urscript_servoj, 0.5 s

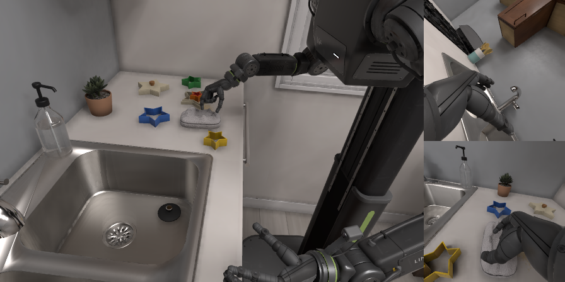R joints -23 31 -5 125 21 -48 54, 395 -208 993, 17 50 -85, 94 -33 0, 28, tips 13 11 105, 12 67 105, 5 37 62, -8 34 55, -18 32 50. L joints -42 24 19 101 20 34 106, 346 410 1073, 84 -51 17, -52 -86 -3, 81, tips 13 10 103, 18 -89 104, 3 -89 105, -11 -90 102, -24 -88 86. Torso joints 930. Base. Camera 427 674 1472, -4 -82 -58, -100 2 5
servoj([-0.4067, 0.5475, -0.0919, 2.1794, 0.3585, -0.8422, 0.9343]) # right
rq_move(165) # right
set_thumb([0.013, 0.011, 0.105]) # right
set_index([0.012, 0.067, 0.105]) # right
set_middle([0.005, 0.037, 0.062]) # right
set_ring([-0.008, 0.034, 0.055]) # right
set_little([-0.018, 0.032, 0.050]) # right
servoj([-0.7406, 0.4161, 0.3236, 1.7667, 0.3550, 0.5869, 1.8529]) # left
rq_move(0) # left
set_thumb([0.013, 0.010, 0.103]) # left
set_index([0.018, -0.089, 0.104]) # left
set_middle([0.003, -0.089, 0.105]) # left
set_ring([-0.011, -0.090, 0.102]) # left
set_little([-0.024, -0.088, 0.086]) # left
set_torso([0.930])
set_base([0.000, 0.000, 0.0000])

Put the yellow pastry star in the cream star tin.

servoj([-0.2709, 0.5695, -0.3584, 2.1397, 0.4371, -0.8187, 0.7632]) # right
set_index([0.012, 0.068, 0.105]) # right
set_ring([-0.008, 0.033, 0.055]) # right
set_little([-0.018, 0.033, 0.049]) # right
